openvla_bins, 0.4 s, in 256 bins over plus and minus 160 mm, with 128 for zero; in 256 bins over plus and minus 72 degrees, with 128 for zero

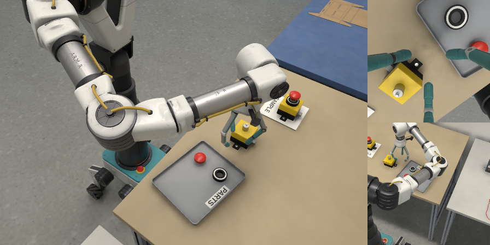R 165 49 917, -3 65 76, -93 -29 22, 59, tips 0 -36 199, 31 18 199, -31 18 199. Camera 1677, 2 -66 -75

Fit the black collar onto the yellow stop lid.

104 180 128 128 129 127 86 128 128 128 128 128 128 128 128 128
